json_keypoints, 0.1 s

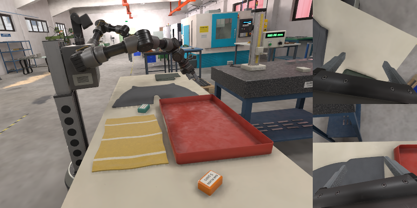R 786 -233 128, 52 -1 -85, 5 -100 4, 110. L 429 465 225, 0 0 -100, 0 100 0, 110. Base. Camera 232 -1432 444, 21 91 -35, 97 -24 -7
{"right": {"points": [724.0, -232.1, 231.0, 782.8, -168.3, 125.6, 789.9, -298.0, 131.3]}, "left": {"points": [429.4, 465.0, 344.7, 429.3, 530.0, 224.6, 429.4, 400.0, 224.7]}, "base": [0.0, 0.0, 0.000]}

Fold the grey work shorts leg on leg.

{"right": {"points": [727.1, -260.5, 219.7, 797.9, -203.9, 117.7, 782.7, -333.0, 118.3]}, "left": {"points": [429.0, 465.9, 344.6, 428.9, 530.9, 224.6, 429.0, 400.9, 224.6]}, "base": [0.1, 0.0, 0.000]}
